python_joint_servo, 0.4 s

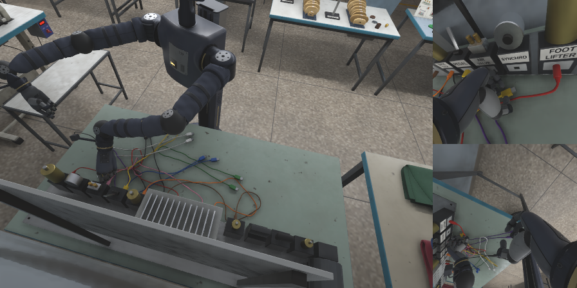R joints 86 29 -81 28 -66 98 -103, 656 -243 154, -24 91 -34, 9 -33 -94, 10, tips 18 29 107, 18 65 108, 6 43 74, -10 41 66, -22 40 59. L joints 82 10 -105 69 49 -80 131, 672 71 7, 21 -15 -97, -55 -83 0, 11, tips 17 -28 106, 17 -66 108, 7 -44 74, -10 -40 66, -21 -40 60. Torso joints 658. Base. Camera 683 678 862, -46 -34 -82, -65 76 5
right.servo_j([1.500, 0.500, -1.415, 0.491, -1.145, 1.716, -1.798])
right.gripper.move(0.010)
right.move_thumb(0.018, 0.029, 0.107)
right.move_index(0.018, 0.065, 0.108)
right.move_middle(0.006, 0.043, 0.074)
right.move_ring(-0.010, 0.041, 0.066)
right.move_little(-0.022, 0.040, 0.059)
left.servo_j([1.436, 0.178, -1.836, 1.196, 0.858, -1.402, 2.285])
left.gripper.move(0.011)
left.move_thumb(0.017, -0.028, 0.106)
left.move_index(0.017, -0.066, 0.108)
left.move_middle(0.007, -0.044, 0.074)
left.move_ring(-0.010, -0.040, 0.066)
left.move_little(-0.021, -0.040, 0.060)
torso.move(0.658)
base.move(0.000, 0.000, 0.000)

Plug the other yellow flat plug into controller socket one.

right.servo_j([1.500, 0.499, -1.415, 0.489, -1.145, 1.717, -1.799])
right.gripper.move(0.011)
right.move_thumb(0.017, 0.028, 0.106)
right.move_index(0.018, 0.066, 0.108)
right.move_middle(0.006, 0.044, 0.074)
left.servo_j([1.427, 0.182, -1.838, 1.200, 0.850, -1.388, 2.282])
left.gripper.move(0.012)
left.move_thumb(0.017, -0.027, 0.106)
left.move_middle(0.006, -0.044, 0.074)
left.move_ring(-0.010, -0.041, 0.066)
left.move_little(-0.021, -0.039, 0.060)
